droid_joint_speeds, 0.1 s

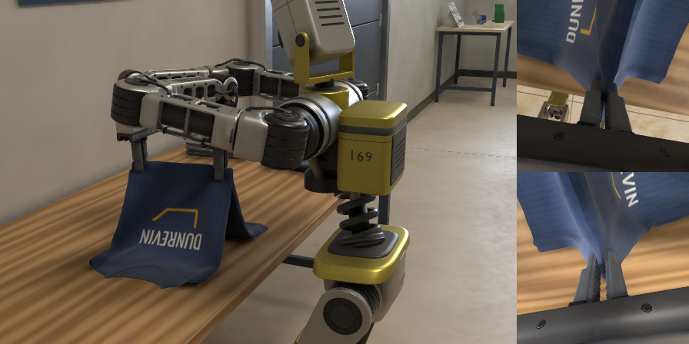R joints 96 7 -92 59 -82 94 -126, 530 -26 997, -4 0 -100, 3 100 -1, 8. L joints 102 12 -90 115 -81 87 101, 302 -21 1000, 4 0 -100, -3 -100 0, 7. Torso joints 407. Base. Camera -386 1328 1457, 38 -88 -29, -92 -40 -1

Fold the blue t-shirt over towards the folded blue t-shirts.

[0.08, 0.02, 0.04, 0.01, 0.04, 0.08, -0.01, 0.93, 0.10, 0.00, 0.06, 0.04, 0.03, 0.04, 0.14, 0.96, 0.001, 0.000, 0.000, 0.00]
